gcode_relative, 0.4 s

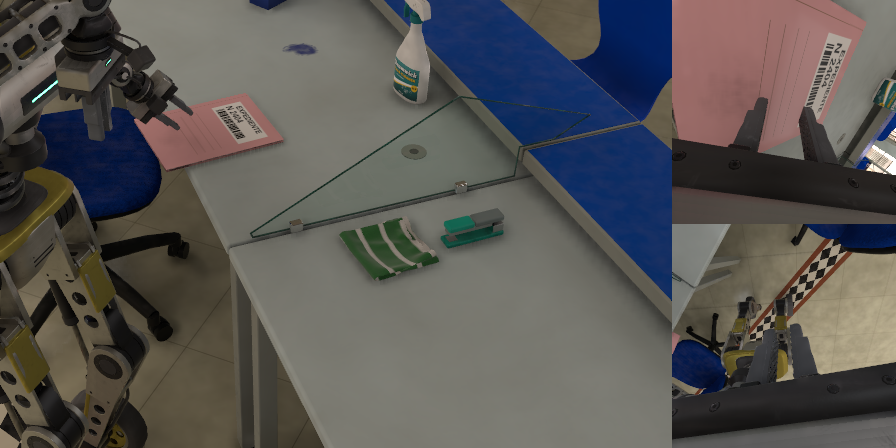R 330 -160 558, 0 1 -100, 16 -99 -1, 15. L 20 561 57, 44 50 -75, 49 56 67, 36. Camera 1048 -1122 1346, -27 72 -63, 92 38 4

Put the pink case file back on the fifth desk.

T2 G91 G1 X5.6 Y8.1 Z-7.0 A-4.5 B4.3 C0.1 S35.7
